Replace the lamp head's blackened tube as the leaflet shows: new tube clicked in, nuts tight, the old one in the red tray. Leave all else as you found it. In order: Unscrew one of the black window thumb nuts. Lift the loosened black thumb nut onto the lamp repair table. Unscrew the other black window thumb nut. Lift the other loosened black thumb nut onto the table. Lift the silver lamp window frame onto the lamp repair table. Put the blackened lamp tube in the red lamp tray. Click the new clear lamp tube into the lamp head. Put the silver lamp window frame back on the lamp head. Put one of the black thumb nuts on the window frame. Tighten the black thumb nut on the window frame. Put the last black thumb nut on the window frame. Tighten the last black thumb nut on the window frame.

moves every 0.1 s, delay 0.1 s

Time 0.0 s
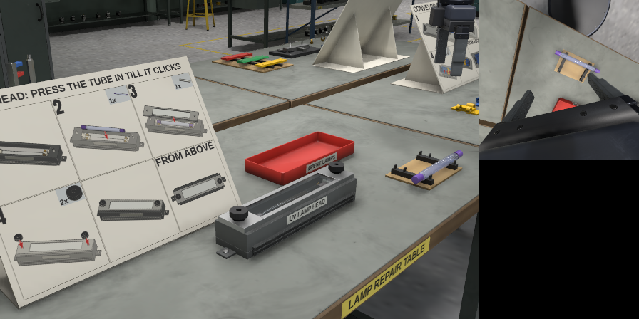C522 R611562532500600500491500400110e660476470

hold
B503503500
B509511500
B518522500
B526531500
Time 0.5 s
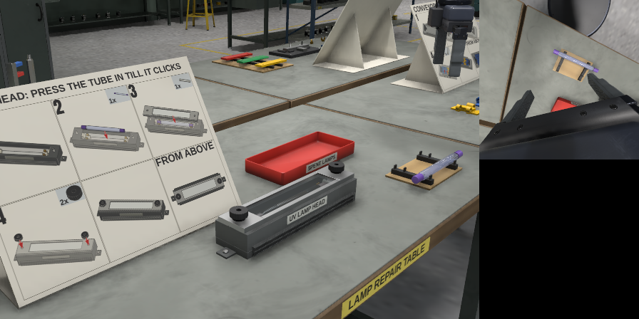C522 R607562529500600500491500400110e656476466

B533539500
R499500499 B537544500
B539547500
B539547500
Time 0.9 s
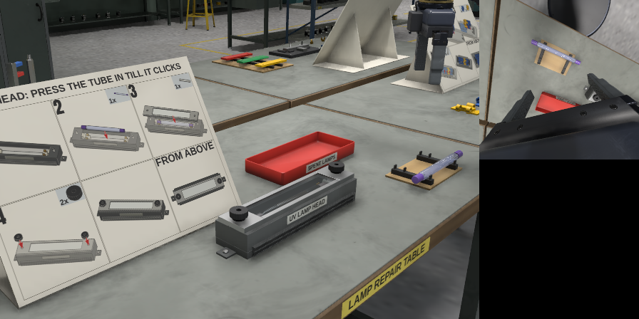C522 R590563511500600500491500400110e639476449

B537544500
B533539500
B526531500
B517521500
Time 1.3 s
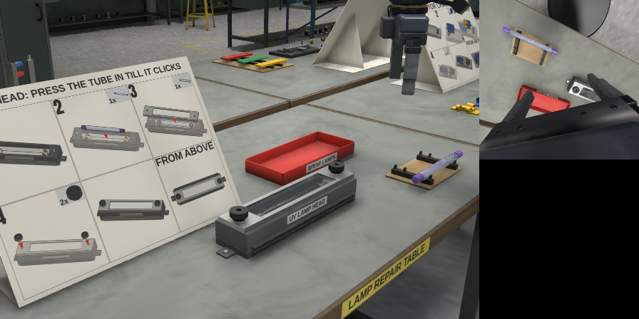C522 R573563495500600500491500400110e624476433

B509510500
hold
hold
hold
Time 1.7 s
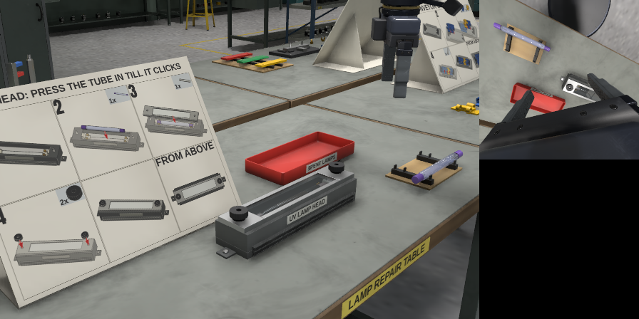C522 R572563493500600500491500400110e621476431

hold
hold
hold
R499502500500508500460
R497505499500516500460
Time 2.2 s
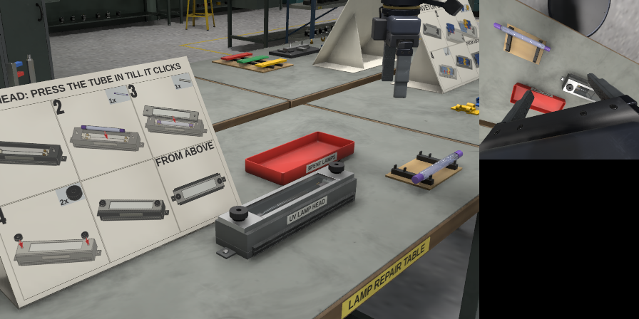C522 R571563493500600500490500401110e621476431

R496506499500519500460
R495506499500519500460
R496506499500520500462
R496506500500520500500
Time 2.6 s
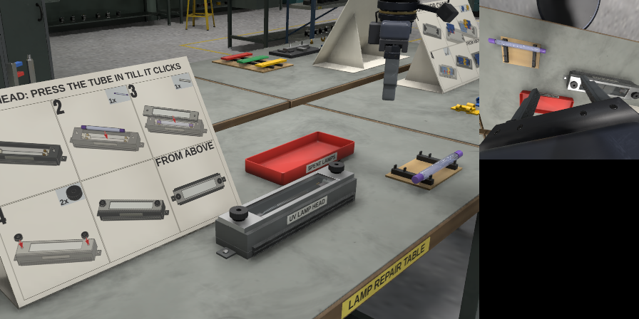C522 R570565493500600500462500407075e620477432

R496506500500519500500
R495506500500519500500
R496506499500519500500
R496506499500519500500
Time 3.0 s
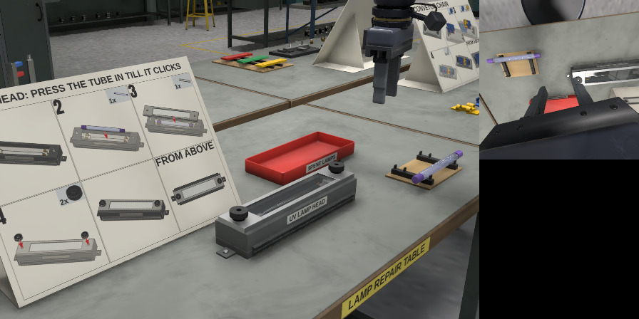C522 R568568493500600500437500422051e618478433

R496505499500519500500
R495505500500519501500
R495505500500519501500
R496506499500519500500
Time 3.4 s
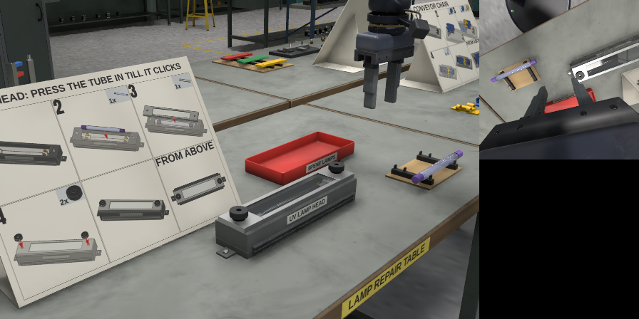C522 R566571493500600500417500444051e616478435

R496506499500519500500
R496506499500519500500
R496505499500519500500
R496506499500519500500
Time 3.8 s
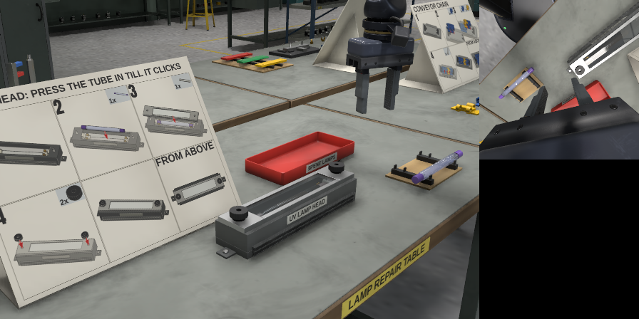C522 R564573492500600500405500469051e615479436

R495506499500519500500
R495506498500519500500
R496505499500519500500
R496505499500519500500
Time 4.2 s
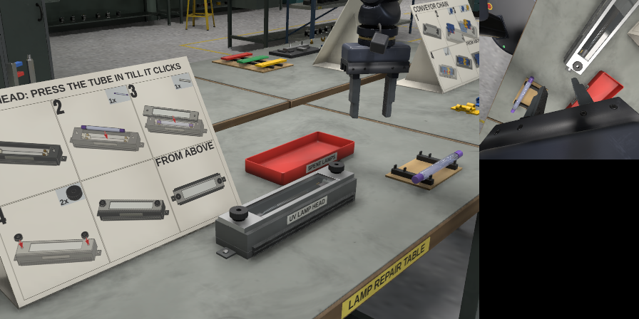C522 R562576492500600500400500498051e613480437

R496505499500519500500
R496506499500519500500
R496506500500519500500
R496506500501519500500
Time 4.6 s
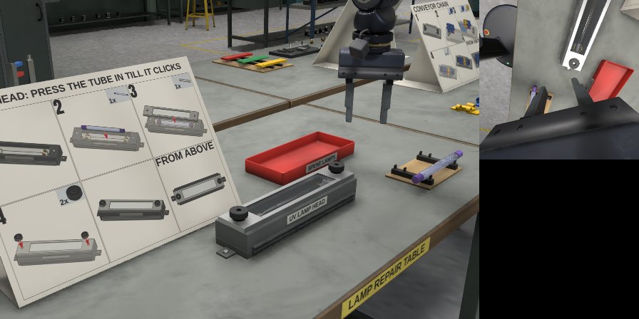C522 R560579492500600499404501527051e611481438

R496506499501519500500
R496506499500519501500
R496505499500519501500
R496505499500519500500
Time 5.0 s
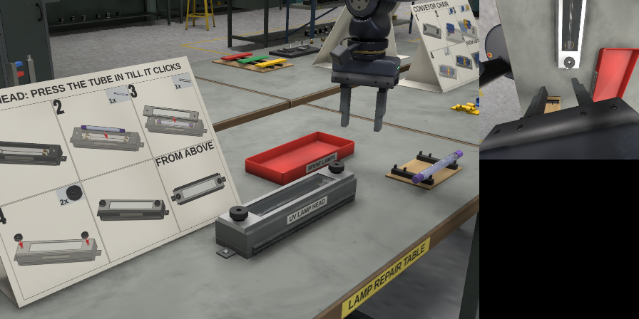C522 R558581492500600500415500553051e609481439

R496506499500519500500
R496506500500519500500
R496506500500519500500
R495506500500519500500
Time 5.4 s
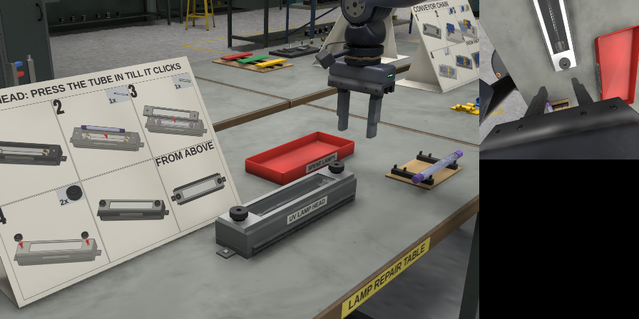C522 R556584491500600500434500575051e607482441

R495505499500519500500
R496505499500519500500
R496506499500519500500
R496506499500519500500
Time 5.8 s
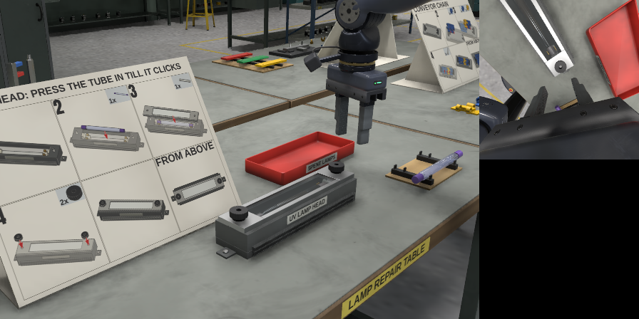C522 R554587491500600500459500591051e605484442

R496505499500519500500
R497505500500519500500
R496506499500519501500
R495506499500519501500
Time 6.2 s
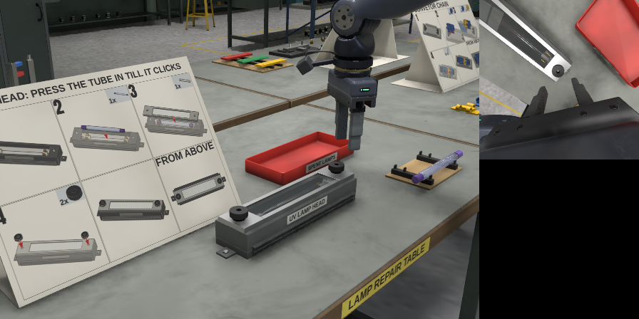C522 R552589491500600500487500599051e603485443

R496506499500519500500
R496506500500519500500
R496505500501519500500
R496505500501519500500
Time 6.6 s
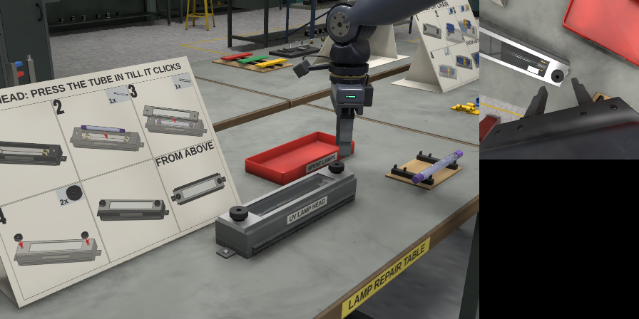C522 R550592491500600500515500599051e601486444

R496505499500519500500
R497505500500518500500
R498503500500511500500
hold
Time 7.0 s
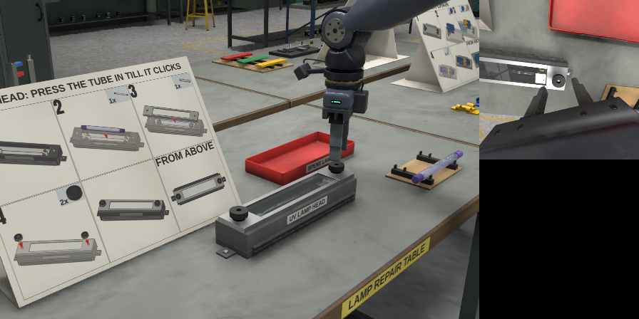C522 R548594491500600500541500591051e599487445

hold
hold
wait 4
R501506500500500500491
R502513500
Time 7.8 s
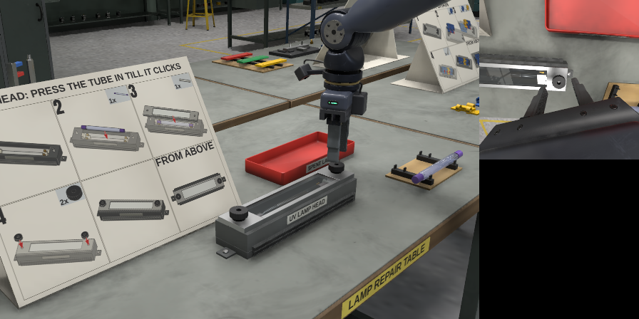C522 R548595491500600500542500591045e599487445

R502516500
R501515500
R501509500
R501503499
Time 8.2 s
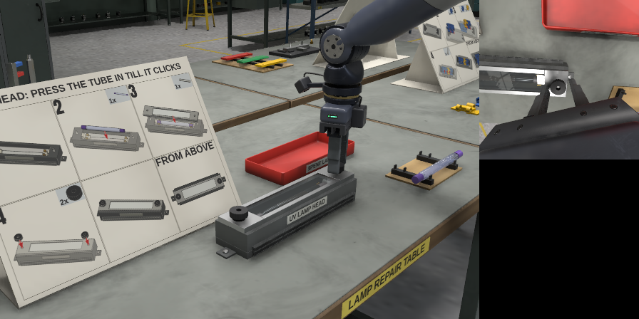C522 R548601491500600500542500591042e597489447

hold
hold
R500499500500500500460
R500499500500500500460
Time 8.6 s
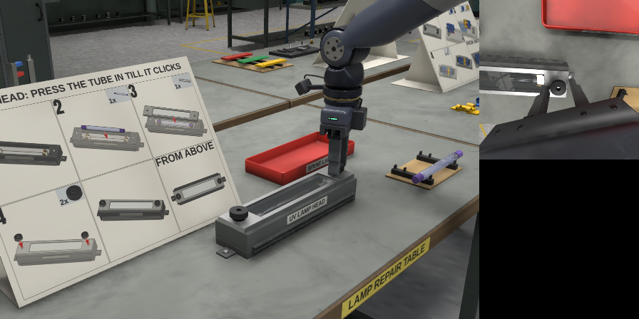C522 R548601491500600500542500591040e597489447

R500500500500500500460
R501500500
hold
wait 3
R501500501500477500500
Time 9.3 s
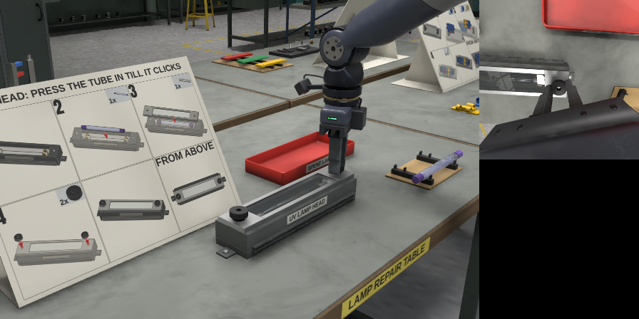C522 R548601491500600500542500591028e597489447

R501500501500454500500
R501500500500444500500
R501500500500443500500
R500500500500444500500
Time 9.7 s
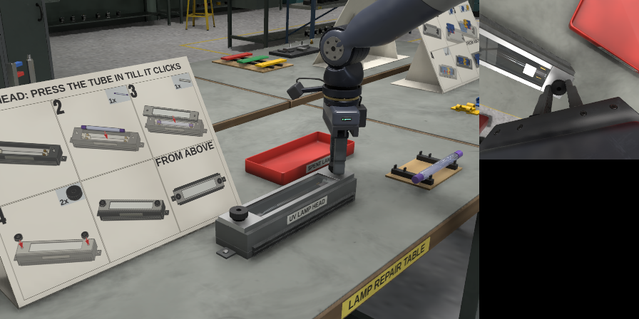C522 R548601491500600500479500598028e597489447

R500500499500445500500
R501500499500444500500
R501500499500444500500
R501500499500445500500
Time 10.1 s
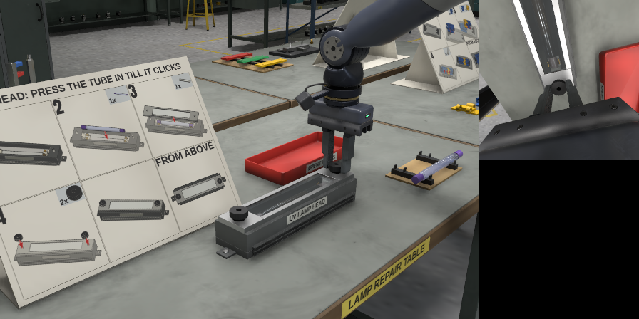C522 R548601491500600500414500550028e597489447

R501500499500449500500
R502500499500467500500
hold
hold
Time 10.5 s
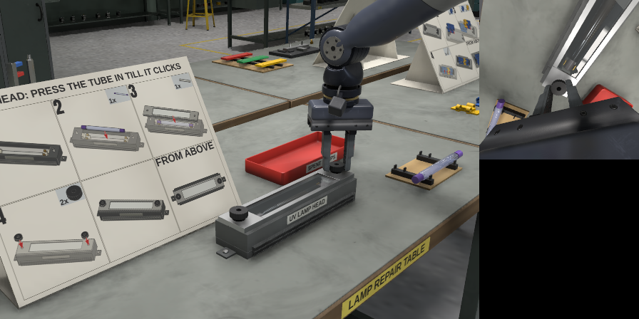C522 R548601491500600500400500493028e597489447

hold
R502499498499492500500
R501498499499482500500
R502498498500468500500
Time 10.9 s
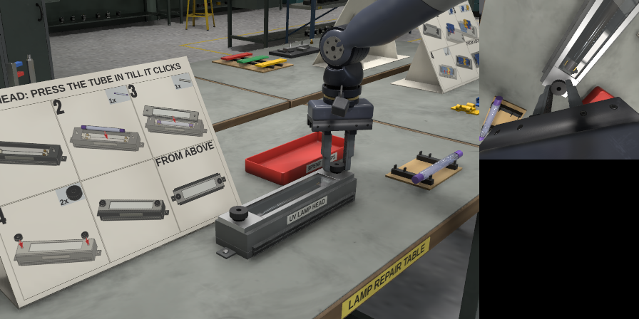C522 R548601491500600500401500484028e597489447

R502498498500456500500
R502498498500449500500
R502498498500448499500
R502498499500448499500
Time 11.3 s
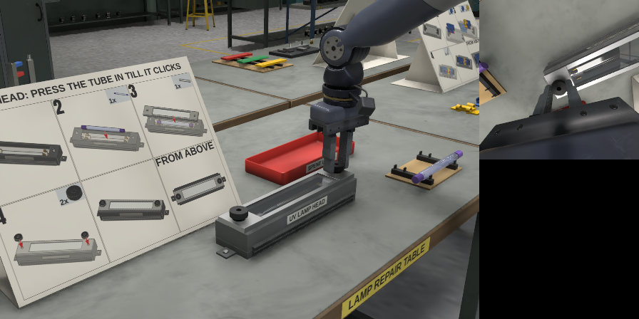C522 R548601491499600501432500427028e597489447

R503498499500448499500
R503498499500448499500
R503498499500448499500
R503498499500447499500
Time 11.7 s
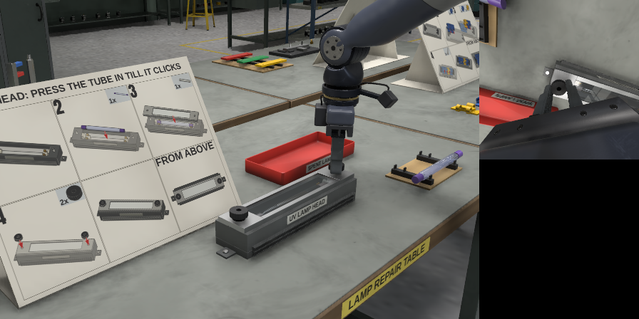C522 R547601491499600500502500400028e597489447

R503498499500447499500
R503498500500448499500
R502498500500448500500
R502498500500449500500
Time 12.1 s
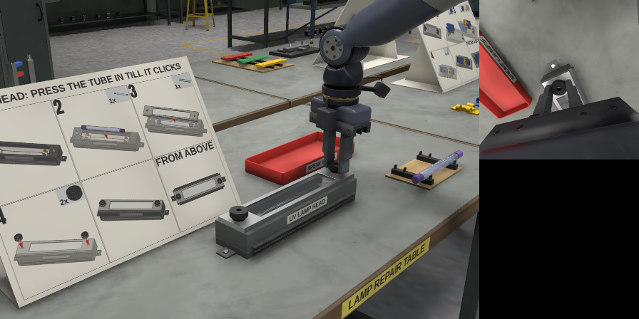C522 R547601491500600500572500431028e597489447

R502498501501448500500
R502498501501448500500
R502499501501448500500
R501499501500448500500
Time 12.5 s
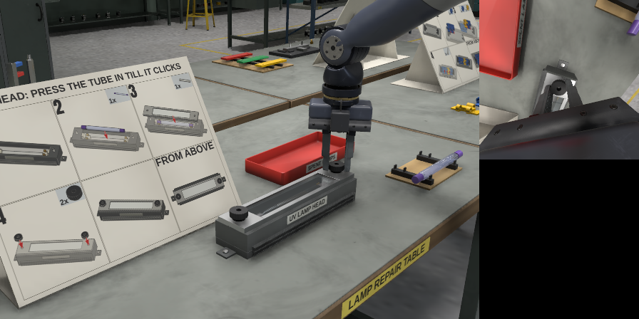C522 R548601491500600500600500501028e597489447

R501498501500451500500
R501498501500469500500
hold
hold
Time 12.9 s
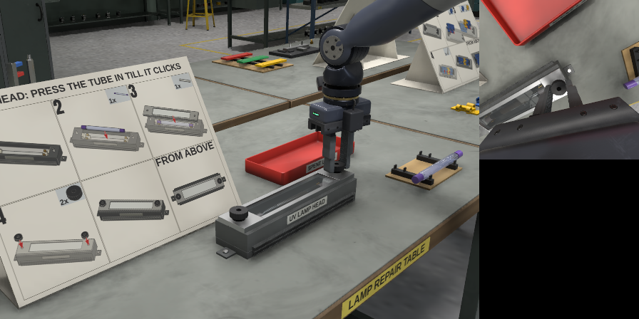C522 R548601491500600499584500555028e597489447

hold
R501498500501500500515
R501498500501500500511
R501499500
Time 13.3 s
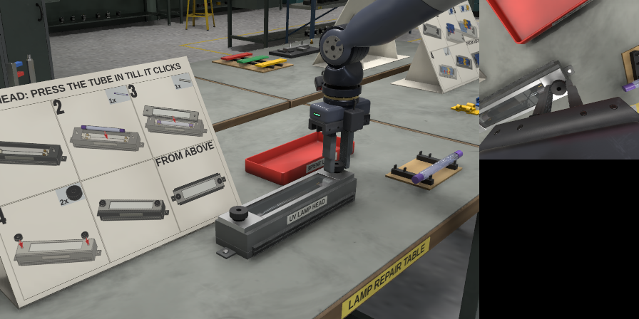C522 R548601491500600500584500555037e597489447

hold
R500500500500505500500
R500500500500512500500
R500501500500525500500
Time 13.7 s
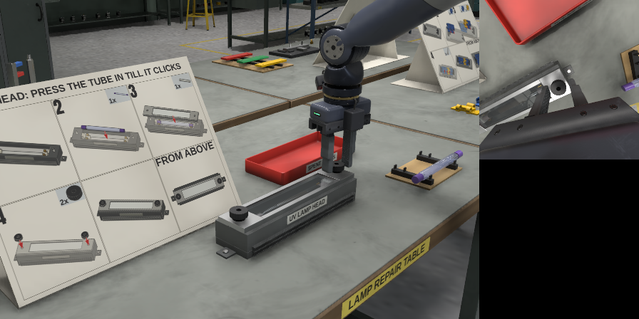C522 R548601491500600500586500550039e597489447

R500501500500540501500
R501500499500550501500
R501499499500553500500
R501499500500553500500
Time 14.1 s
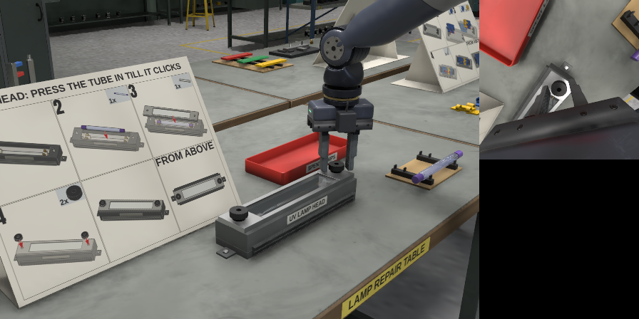C522 R548601491500600500600500492039e597489447

R500500500500554500500
R500499500500554500500
R500499500500553500500
R501499500500553500500
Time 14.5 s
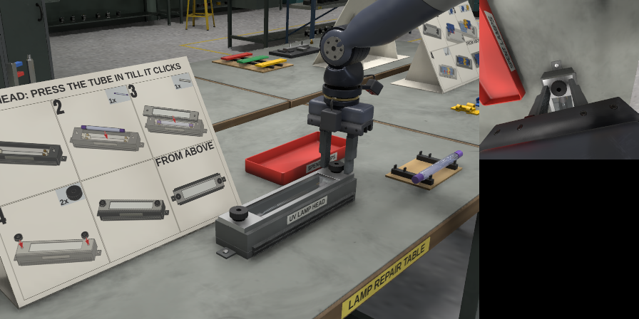C522 R548601491500600500563500423039e597489447

R501500499500553500500
R501500499500553500500
R500499500500553500500
R500499500500553500500
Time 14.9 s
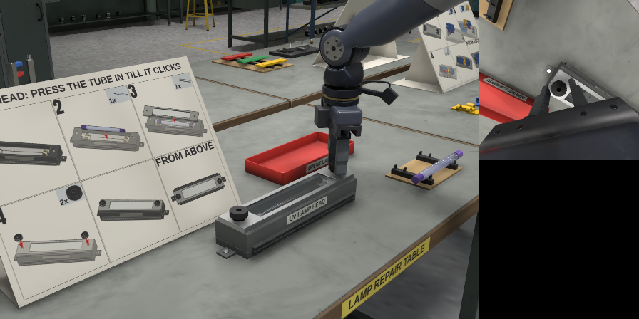C522 R548601491500600500489500401039e597489447

R501500500500553500500
R501500499500553500500
R501499499500554501500
R501499500500553501500
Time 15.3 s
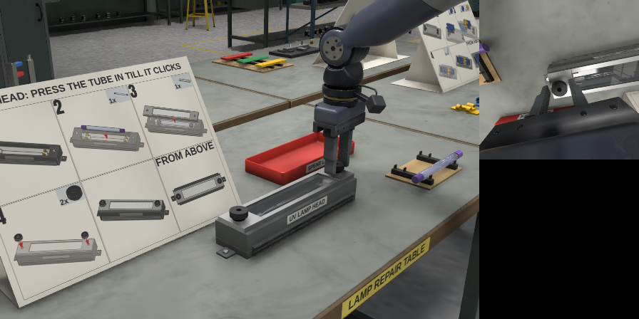C522 R548601491500600500421500438039e597489447

R501499500500553500500
R500500500500553500500
R500500500500554500500
R501499499500553500500
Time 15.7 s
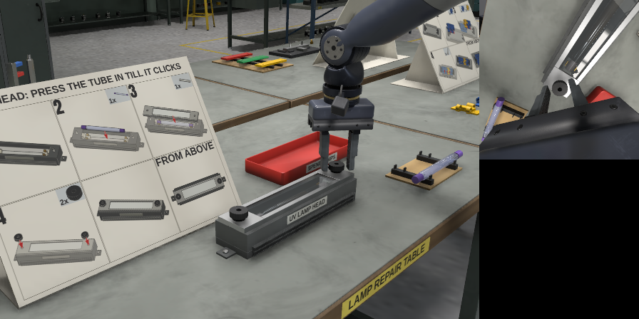C522 R548601491500600500401500513039e597489447

R501499499500553500500
R501500499500553500500
R500500500500553500500
R500499500500553500500
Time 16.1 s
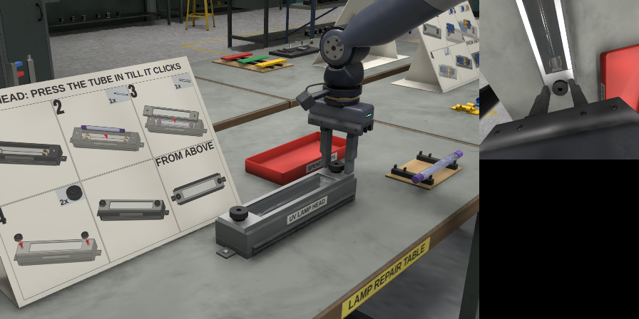C522 R548601490500600500440501580039e597489447

R500499500500553500500
R501499500501553500500
R501500500501553500500
R500500499500542500500
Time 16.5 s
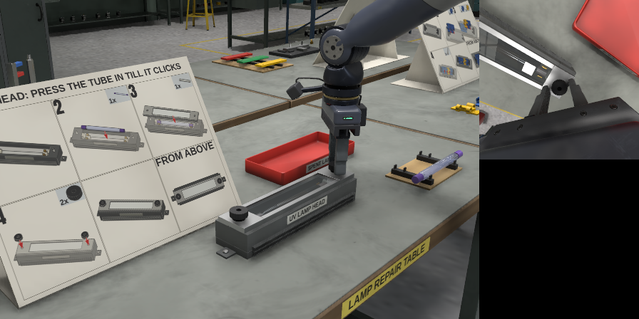C522 R548601491500600500516500599039e597489447

R500500499500520500500
hold
R501499500
R501499500500500500461
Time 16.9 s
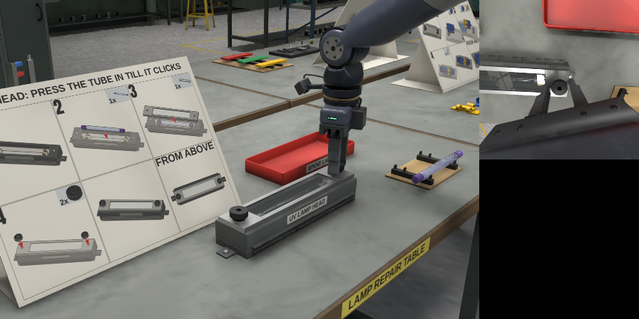C522 R548601490500600500542500591039e597489447

hold
hold
hold
hold
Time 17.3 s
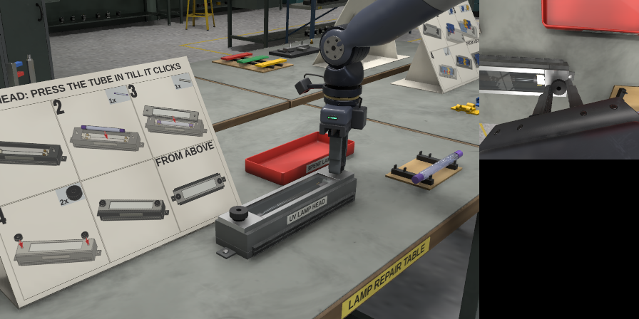C522 R548601491500600500543500590028e597489447

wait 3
R500498499500492501500
R500497499500481501500
R500497499500466500500
R500497499500454500500
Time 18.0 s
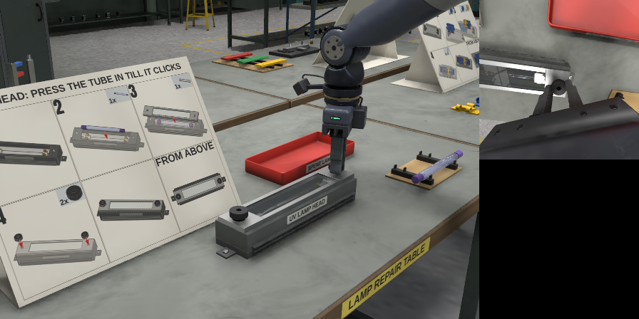C522 R548601491500600500525500597028e597489447

R500497499500447500500
R500497499500447500500
R500497498500446500500
R500498498499446500500
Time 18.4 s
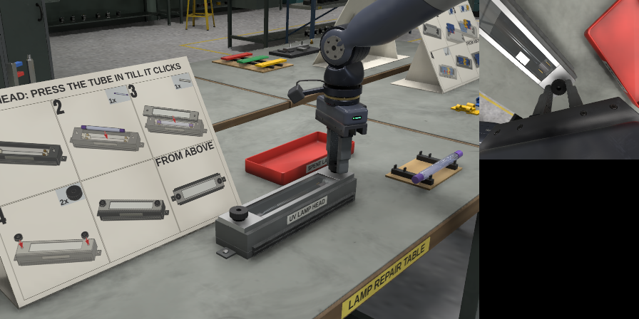C522 R548601491500600500451500587028e597489447

R500498498499446500500
R500498497499446500500
R500498497499445500500
R501498497499446500500
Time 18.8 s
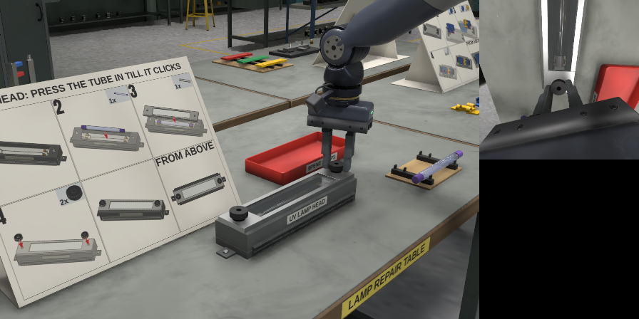C522 R548601491500600501403500525028e597489447

R501498497499446500500
R501498497500446499500
R502498497500446499500
R502498497500447499500
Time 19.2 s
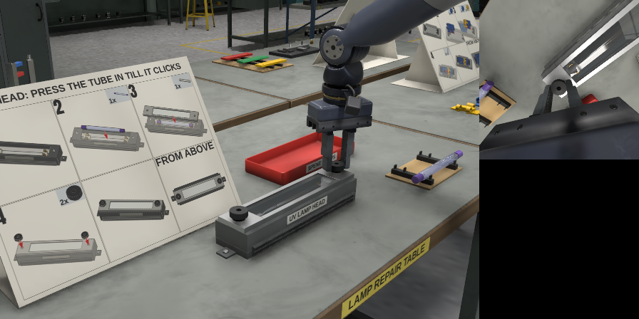C522 R548601491500600501415500448028e597489447

R502498498499446499500
R503498498500446499500
R503498498500446499500
R503498498500446499500
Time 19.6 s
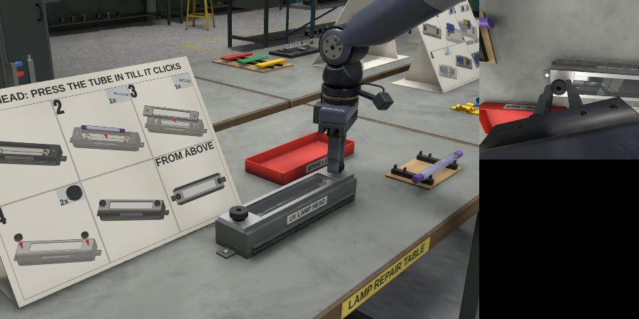C522 R547601491500600500478500403028e597489447

R503498499500446499500
R503498499500446499500
R503498499500446500500
R503498500500446500500
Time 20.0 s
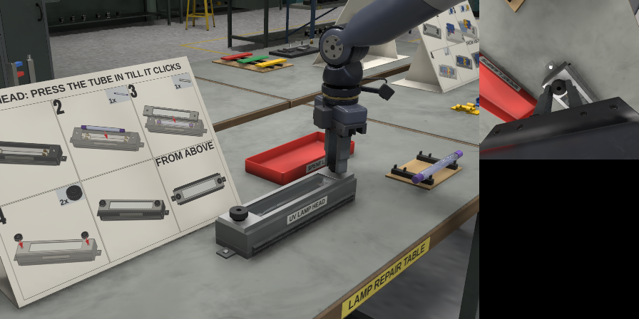C522 R547601491500600500554500416028e597489447

R503498500500446500500
R502498500501445500500
R502498501501446500500
R502498501500446500500
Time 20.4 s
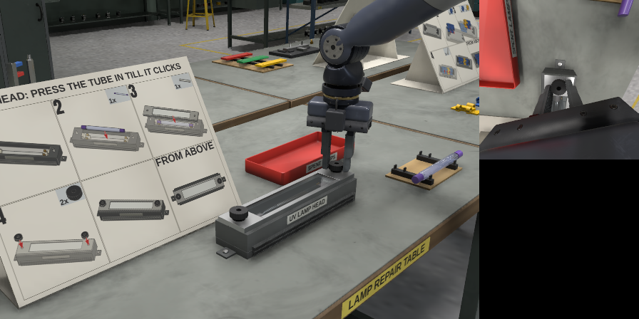C522 R548601490500600500598500480028e597489447

R502498501500447500500
R502498501501450500500
R501498501501468500500
hold
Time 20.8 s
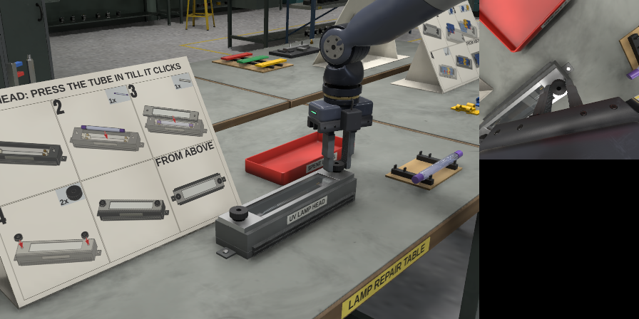C522 R548601490500600500586500551028e597489447

hold
hold
R501498501500500500514
R501498501500500500511
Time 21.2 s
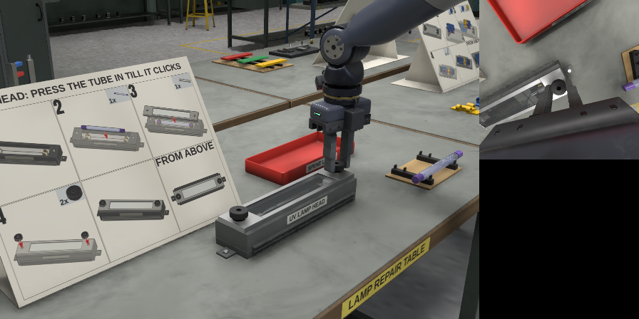C522 R548601490500600500584500555029e597489447

hold
hold
R500500499500504500500
R500501499500512500500
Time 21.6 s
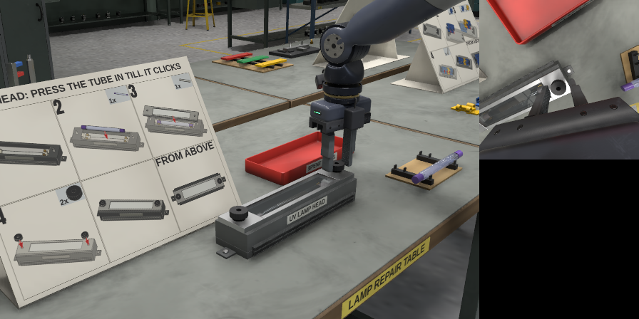C522 R548600491500600500584500554039e597489447

R500501500500525500500
R501501500500540500500
R501500500500550500500
R501499500500554500500
